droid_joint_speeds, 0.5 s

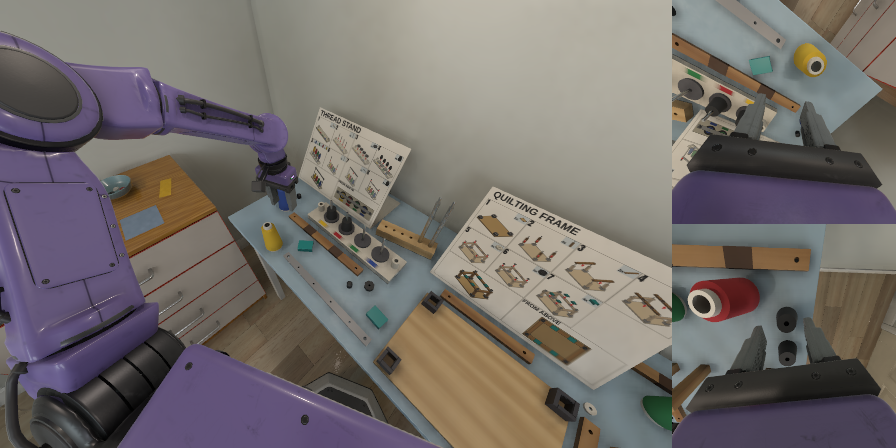R joints 152 111 57 48 30 109 -79, 234 -831 884, 16 -3 -99, -25 -97 -1, 53. L joints 149 25 8 97 -13 -65 24, 520 319 983, 0 0 -100, 9 100 0, 50. Torso joints 731. Base. Camera 123 24 1443, 61 21 -76, 32 -95 0

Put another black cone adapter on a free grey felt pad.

[-0.01, -0.02, -0.06, -0.05, 0.09, -0.07, 0.03, 0.43, 0.00, 0.00, 0.00, 0.00, 0.00, 0.00, 0.00, 0.47, -0.001, 0.000, 0.000, 0.000]
